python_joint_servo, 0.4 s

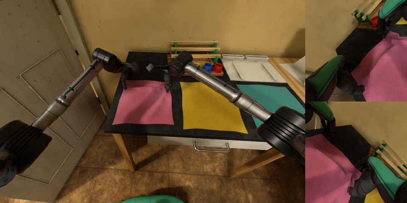R joints 60 28 -58 84 30 -69 43, 630 -99 828, 2 0 -100, 100 8 2, 64, tips 15 7 124, 21 86 125, 4 87 125, -13 87 121, -27 86 110. L joints 56 18 -42 73 34 -65 13, 656 86 827, 1 0 -100, -94 35 -1, 63, tips 15 -8 124, 21 -86 125, 4 -86 125, -13 -86 121, -28 -89 109. Torso joints 233. Base. Head -3 42. Camera 142 -5 1280, 64 -4 -76, -5 -100 1
right.servo_j([1.049, 0.480, -1.006, 1.465, 0.530, -1.196, 0.758])
right.gripper.move(0.064)
right.move_thumb(0.015, 0.007, 0.124)
right.move_index(0.021, 0.086, 0.125)
right.move_middle(0.004, 0.087, 0.125)
right.move_ring(-0.013, 0.087, 0.121)
right.move_little(-0.027, 0.086, 0.110)
left.servo_j([0.979, 0.316, -0.741, 1.266, 0.599, -1.135, 0.219])
left.gripper.move(0.063)
left.move_thumb(0.015, -0.008, 0.124)
left.move_index(0.021, -0.086, 0.125)
left.move_middle(0.004, -0.086, 0.125)
left.move_ring(-0.013, -0.086, 0.121)
left.move_little(-0.028, -0.089, 0.109)
torso.move(0.233)
base.move(0.000, 0.000, 0.000)
head.move(-0.052, 0.733)

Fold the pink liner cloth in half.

right.servo_j([1.030, 0.458, -1.016, 1.414, 0.509, -1.150, 0.756])
right.move_index(0.021, 0.086, 0.126)
right.move_middle(0.004, 0.086, 0.126)
right.move_little(-0.028, 0.088, 0.109)
left.servo_j([0.936, 0.328, -0.747, 1.288, 0.577, -1.098, 0.231])
left.gripper.move(0.065)
left.move_thumb(0.015, -0.007, 0.124)
left.move_middle(0.004, -0.087, 0.125)
left.move_ring(-0.013, -0.087, 0.121)
